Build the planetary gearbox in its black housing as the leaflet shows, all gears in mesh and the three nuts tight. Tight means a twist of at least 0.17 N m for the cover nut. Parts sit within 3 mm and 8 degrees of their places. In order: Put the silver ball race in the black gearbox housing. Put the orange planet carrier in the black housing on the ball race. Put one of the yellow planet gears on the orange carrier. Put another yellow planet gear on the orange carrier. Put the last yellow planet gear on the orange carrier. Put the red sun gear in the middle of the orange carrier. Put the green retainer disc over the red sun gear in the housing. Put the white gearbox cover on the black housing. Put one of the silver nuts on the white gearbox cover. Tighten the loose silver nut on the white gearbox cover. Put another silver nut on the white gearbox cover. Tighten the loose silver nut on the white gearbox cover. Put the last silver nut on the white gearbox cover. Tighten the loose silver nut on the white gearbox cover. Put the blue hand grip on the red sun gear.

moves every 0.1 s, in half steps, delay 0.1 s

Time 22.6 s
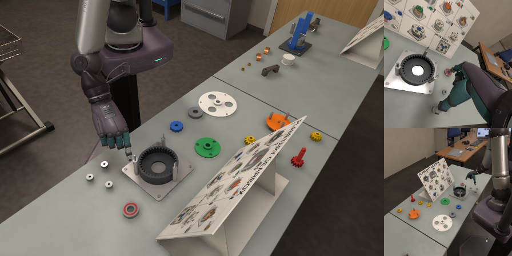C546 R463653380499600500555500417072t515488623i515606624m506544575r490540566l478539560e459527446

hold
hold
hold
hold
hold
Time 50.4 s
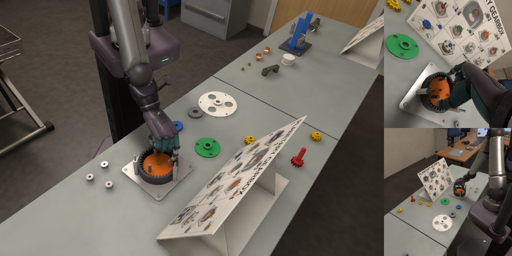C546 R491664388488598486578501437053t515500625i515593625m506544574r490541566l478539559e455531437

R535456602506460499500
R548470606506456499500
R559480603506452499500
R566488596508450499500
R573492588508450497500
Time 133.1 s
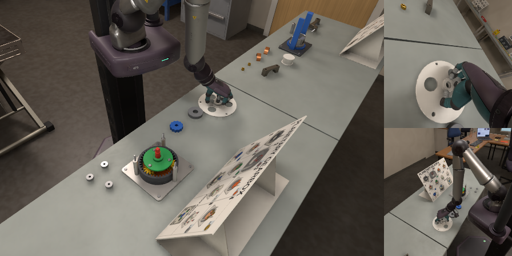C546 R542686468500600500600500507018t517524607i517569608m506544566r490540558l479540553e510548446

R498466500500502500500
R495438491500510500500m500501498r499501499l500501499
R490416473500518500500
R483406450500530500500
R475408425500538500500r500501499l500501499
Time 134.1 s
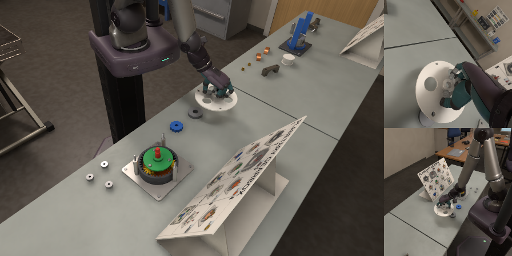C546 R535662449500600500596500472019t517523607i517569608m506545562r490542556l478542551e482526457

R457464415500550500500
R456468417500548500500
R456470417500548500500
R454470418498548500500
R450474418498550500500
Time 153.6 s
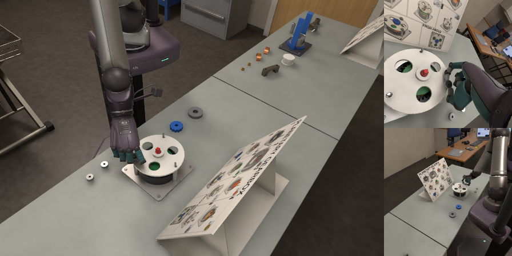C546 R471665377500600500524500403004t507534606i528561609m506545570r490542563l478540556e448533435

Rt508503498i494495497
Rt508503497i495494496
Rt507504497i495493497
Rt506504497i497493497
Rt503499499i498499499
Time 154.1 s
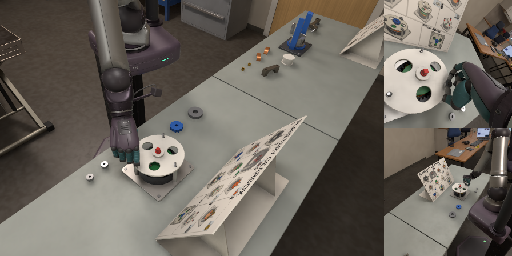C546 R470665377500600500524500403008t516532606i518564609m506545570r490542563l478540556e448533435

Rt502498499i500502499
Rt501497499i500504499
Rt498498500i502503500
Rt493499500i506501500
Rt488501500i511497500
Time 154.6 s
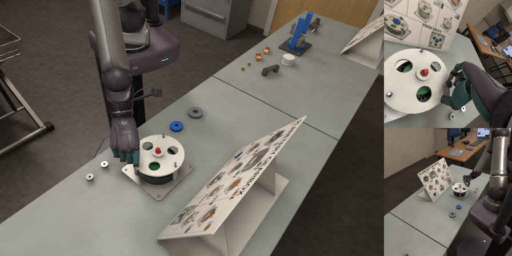C546 R471665377500600500524500403013t517529606i519568608m506545570r490542563l478540556e448533435

Rt487503500i511495500
Rt492504500i506494500
Rt499506500i501494499
Rt504508499i496493498
Rt506508499i496493498
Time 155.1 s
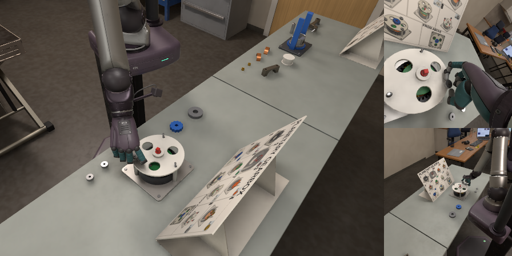C546 R470665377500600500524500403004t505534606i530561608m506545570r490542563l478540556e448533435

Rt505504499i496495498
Rt506503499i496495498
Rt506503498i495496497
Rt507503498i495496497
Rt508503497i495496497
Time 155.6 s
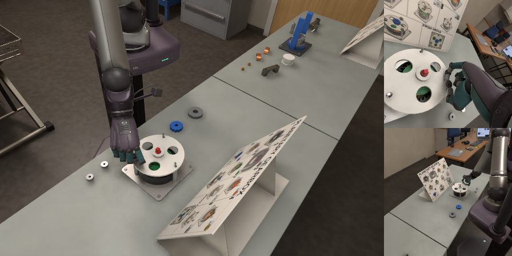C546 R471665377500600500524500403004t508534606i527562609m506545570r490542563l478540556e448533435

Rt508503497i494495497
Rt507504497i494494497
Rt506504497
Rt505505497
Rt502498499i499500499
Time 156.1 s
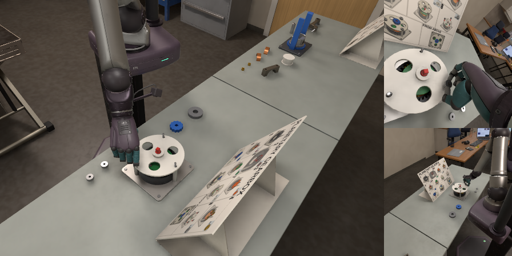C546 R470665377500600500524500403008t517532606i518564609m506545570r490542563l478540556e448533435

Rt501497499i499503499
Rt500497500i500504500
Rt496498500i505502500
Rt490500500i509499500
Rt487503500i512496500
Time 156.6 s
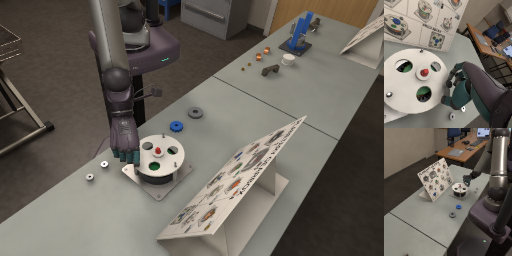C546 R471665377500600500524500403013t515528606i521568609m506545570r490542563l478540556e448533435

Rt490504500i508495500
Rt496505500i503494499
Rt502507499i498493498
Rt505508499i495492498
Rt506505499
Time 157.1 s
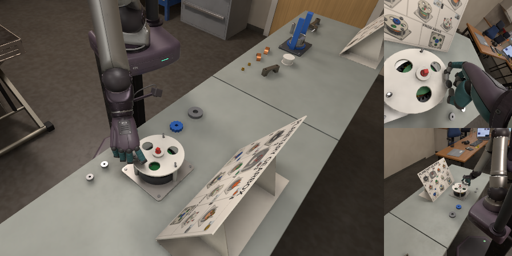C546 R471665377500600500524500403002t505535605i529560608m506545570r490542563l478540556e448533435

Ri496495498
Rt506503498i496495497
Rt506503498i495496497
Rt508503498i495496497
Rt508503498i494495497
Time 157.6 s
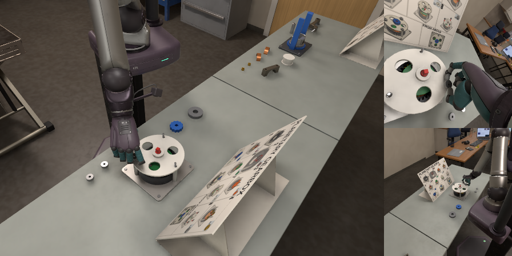C546 R471665377500600500524500403005t509534606i526562609m506545570r490542563l478540556e448533435

Rt508503497i494494497
Rt507504497
Rt506505497i498493497
Rt502498499i498499499
Rt502498499i499502499
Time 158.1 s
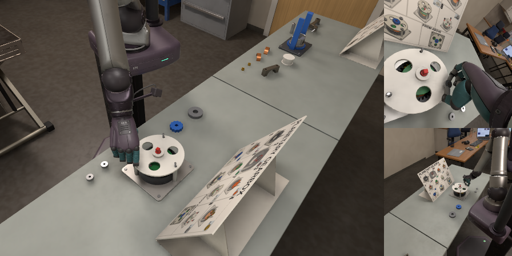C546 R470665377500600500524500403008t518532606i518564609m506545570r490542563l478540556e448533435

Rt501497499i499504499
R498500502t498498500i503503500
Rt492499500i508500500
Rt487502500i511497500
Rt487504500i510495500
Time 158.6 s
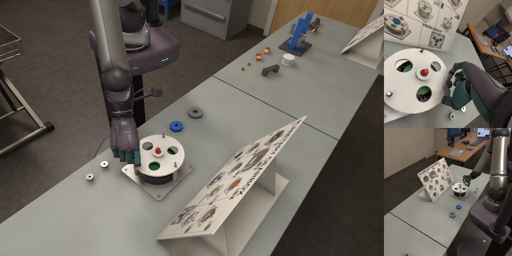C546 R470666377500600500524500403013t513529606i523567608m506545570r490542563l478540556e448533435

Rt493505500i505495499
Rt500506500i500493499
Rt505507499i496492498
Rt506507498i496493498
Rt505504499i496495498
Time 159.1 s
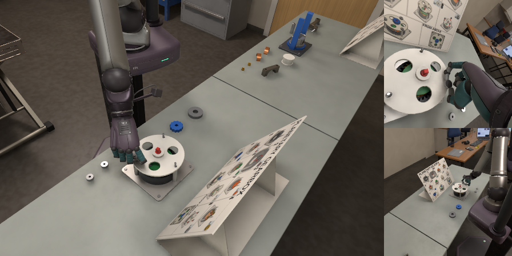C546 R470665377500600500524500403002t506536606i529560608m506545570r490542563l478540556e448533435

Rt506503499
Rt507503498i495496497
Rt507503498i494496497
Rt508503498i494496497
Rt508503497i494495497
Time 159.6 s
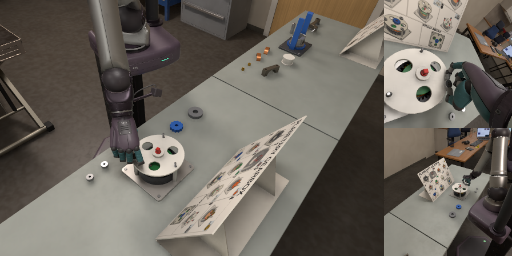C546 R470665377500600500524500403005t510534607i525563609m506545570r490542563l478540556e448533435

Rt508504497i495494497
Rt506504497i496493497
hold
Rt502498499i499501499
Rt501497500i500504500
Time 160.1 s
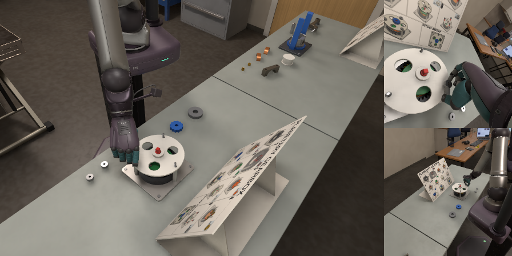C546 R470665377500600500524500403008t518532606i517564609m506545570r490542563l478540556e448533435

Rt499497500i501504500
Rt494499500i505501500
Rt489501500i510498500
Rt487503500i512495500
Rt491504500i508495500
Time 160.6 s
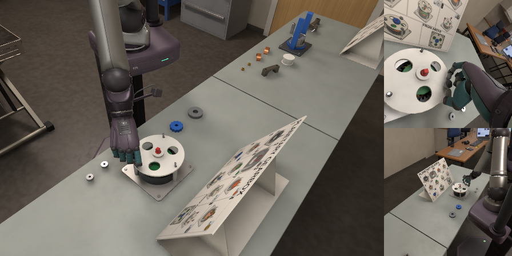C546 R470666377500600500524500403012t510529606i525567609m506545570r490542563l478540556e448533435

Rt498505500i502494499
Rt503507499i497493498
Rt506508498i495492497
Rt505505499
Rt505504499i496495498
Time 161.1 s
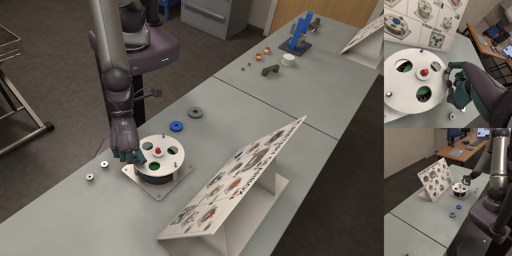C546 R470665377500600500524500403002t506536606i529560608m506545570r490542563l478540556e448533435

Rt506503498i495496497
Rt507503498i494496497
Rt508503497i494496497
Rt508503497i494495497
Rt508503497i495494497
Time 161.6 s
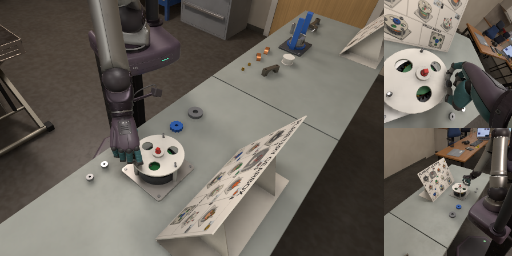C546 R470665377500600500524500403006t512534607i524564609m506545570r490542563l478540556e448533435

Rt506504497i496493497
Rt505504497
Rt502498499i499500499
Rt501497499i499503499
Rt500497500i500504500
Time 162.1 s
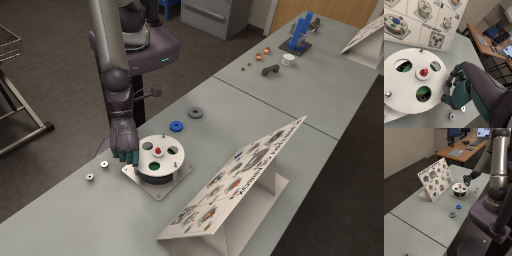C546 R470666377500600500524500403010t518531606i518565609m506545570r490542563l478540556e448533435

Rt496498500i503502500
Rt491500500i509499500
Rt487502500i512496500
Rt489504500i510495500
Rt495505500i504495499
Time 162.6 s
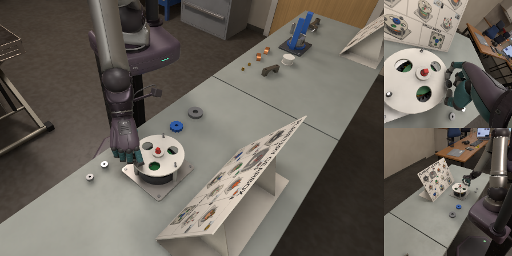C546 R470666377500600500524500403011t507530606i528565609m506545570r490542563l478540556e448533435

Rt501507500i498493499
Rt505508499i495492498
Rt506506499
Rt505504499i496495498
Rt506503498i496495497
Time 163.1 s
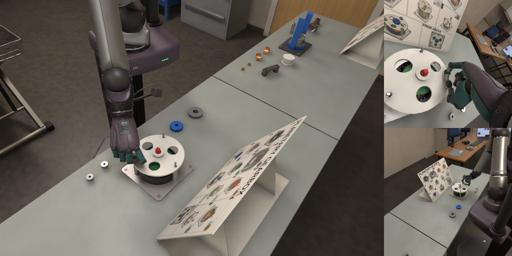C546 R470665377500600500524500403002t506536606i529560609m506545570r490542563l478540556e448533435

Rt506503498i495496497
Rt507503498i494496497
Rt508503498i494496497
Rt508503497i494494497
Rt507504497
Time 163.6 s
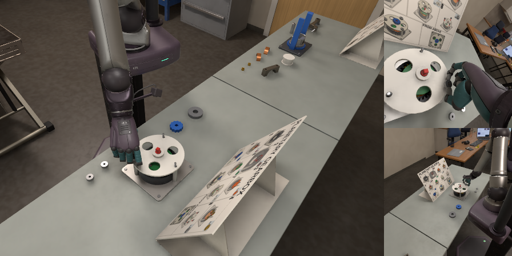C546 R470665377500600500524500403007t512533607i522564609m506545570r490542563l478540556e448533435

Rt506504497i497493497
Rt502499499i498499499
Rt502498499i499502499
Rt501497499i500504499
Rt499498500i502503500
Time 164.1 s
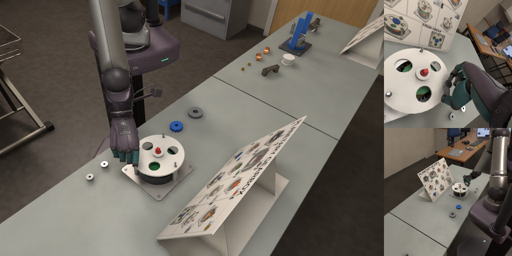C546 R470666377500600500524500403010t518530606i517566609m506545570r490542563l478540556e448533435

Rt493499500i506501500
Rt488501500i511497500
Rt487503500i511495500
Rt492504500i506494500
Rt499506500i501494499
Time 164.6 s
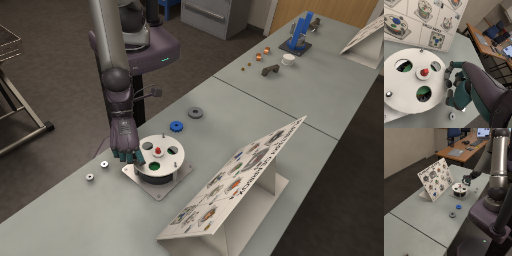C546 R470666377500600500524500403009t505531606i530564609m506545570r490542563l478540556e448533435

Rt504508499i497493498
Rt506508499i496493498
Rt505504499i496495498
Rt505503499i495495498
Rt506503498i495495497
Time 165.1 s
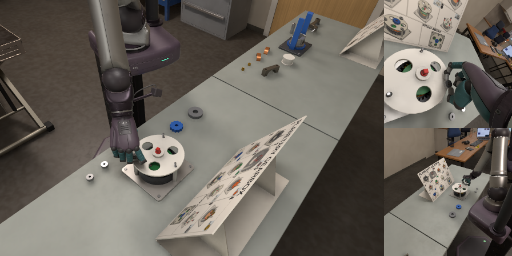C546 R470665377500600500524500403002t506536606i529560609m506545570r490542563l478540556e448533435

Rt507503498i495496497
Rt508503498i495496497
Rt508503497i494495497
Rt507504497i494494497
Rt507504497
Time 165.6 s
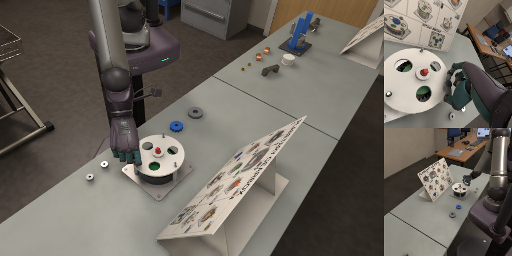C546 R470665377500600500524500403007t514533607i522564609m506545570r490542563l478540556e448533435

Ri498493497
Rt502498499i499500499
Rt501497499i499504499
Rt500497500i500504500
Rt495498500i504502500
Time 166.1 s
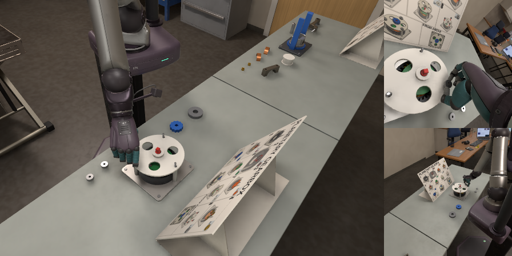C546 R470666377500600500524500403012t518530605i517567608m506545570r490542563l478540556e448533435

Rt490500500i510499500
Rt487503500i512495500
Rt490504500i508494500
Rt496505500i503494499
Rt502507499i498493498
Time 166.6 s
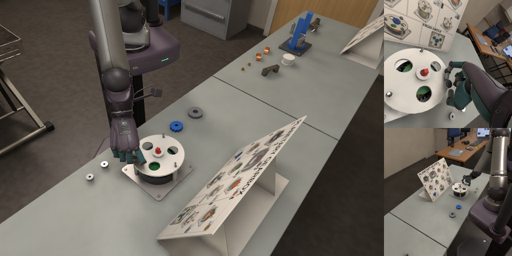C546 R470666377500600500524500403008t504532606i530563609m506545570r490542563l478540556e448533435

Rt506508499i496492498
Rt506505499i496494498
hold
Rt506503498i495496497
Rt506503498i494496497
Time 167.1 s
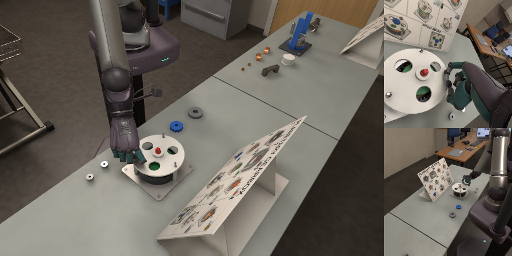C546 R470665377500600500524500403002t507535606i529560609m506545570r490542563l478540556e448533435

Rt508503498i494496497
Rt508503498i494495497
Rt508503497i495494496
Rt507504497i496493497
Ri497493497
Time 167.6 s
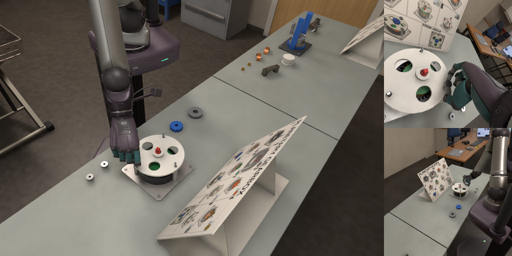C546 R470665377500600500524500403007t515533606i521564609m506545570r490542563l478540556e448533435

Rt502498499i497499499
Rt501497499i498502499
Rt501497499i500504499
Rt498498500i503503500
Rt493500501i508500500
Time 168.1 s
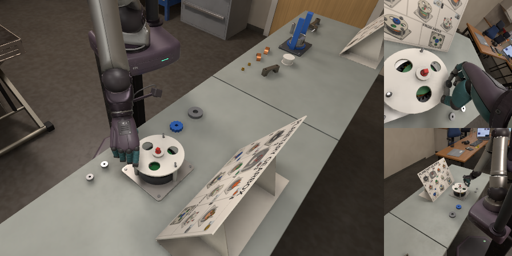C546 R470666377500600500524500403012t518529605i517567608m506545570r490542563l478540556e448533435

Rt488502501i512497500
Rt487504500i510495500
Rt493504500i505495500
Rt500506499i499493499
Rt505508499i496492498
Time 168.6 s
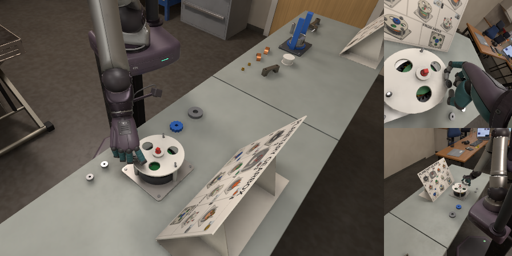C546 R470666377500600500524500403006t504532606i531563608m506545570r490542563l478540556e448533435

Rt505507499i495492498
Rt505504499i496495498
Rt506503498i496495497
Rt507503498i495496497
Rt507503498i494496497
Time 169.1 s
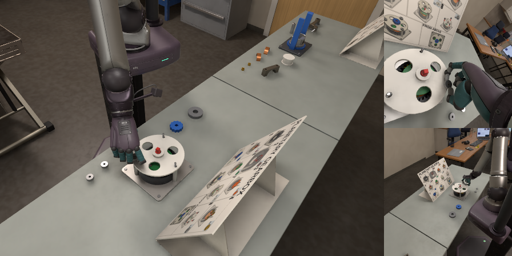C546 R470665377500600500524500403003t507535606i528561609m506545570r490542563l478540556e448533435

Rt508503498i494496497
Rt508503497i495494496
Rt507504497i495494496
Rt506504497
hold
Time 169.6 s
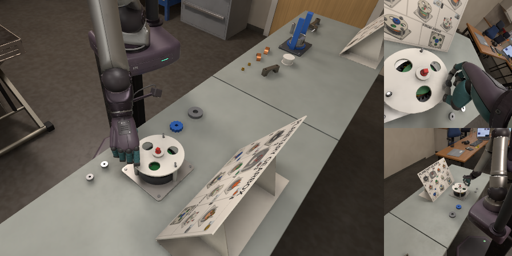C546 R470665377500600500524500403008t516532606i519565609m506545570r490542563l478540556e448533435

Rt502498500i499501500
Rt501497500i499504500
Rt499497500i501504500
Rt495499500i506501500
Rt489501500i510498500
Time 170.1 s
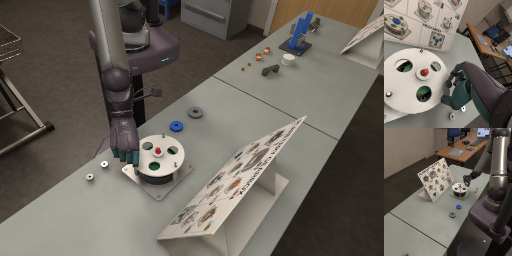C546 R470666377500600500524500403013t517529606i518568609m506545570r490542563l478540556e448533435

Rt487503500i512495500
Rt490504500i507495500
Rt498505499i502494499
Rt503507499i497493498
Rt506508498i496492497
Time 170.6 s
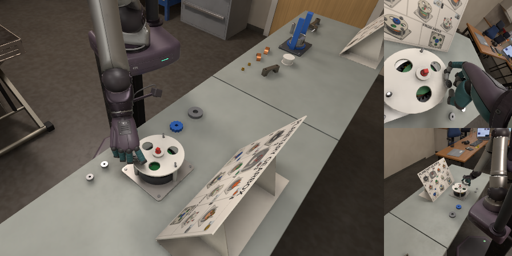C546 R470665377500600500524500403004t504534606i530561608m506545570r490542563l478540556e448533435

Rt505505499i496494498
Rt506503499i496495498
Ri495496497
Rt507503498i494496497
Rt507503498i494496497
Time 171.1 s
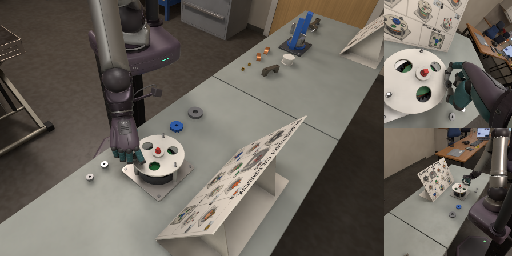C546 R470665377500600500524500403004t508534606i527561609m506545570r490542563l478540556e448533435

Rt508503498i494495497
Rt508503497i495494497
Rt507504497i496493497
hold
R500500502t502498499i498500499
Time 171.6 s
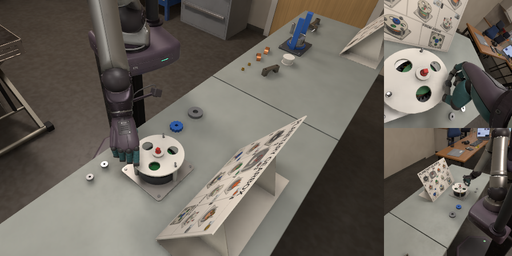C546 R470665377500600500524500403008t517532606i518564609m506545570r490542563l478540556e448533435

Rt501497499i499503499
Rt501497500i500504499
Rt497498500i504502499
Rt491500500i509499500
Rt487502500i512496500
